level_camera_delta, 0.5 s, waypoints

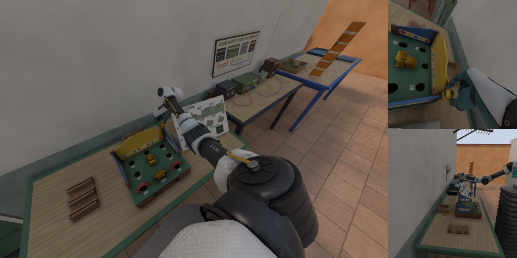R -202 570 595, 0 100 0, -100 0 -8, 6, tips 3 33 124, 27 61 126, 7 45 69, -10 42 62, -22 41 56. Base. Head -46 46. Camera 784, 0 72 69, 100 0 0

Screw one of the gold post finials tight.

R500501502499500501494t515507498i490491496m500500499r500500500l501500499 B500500500
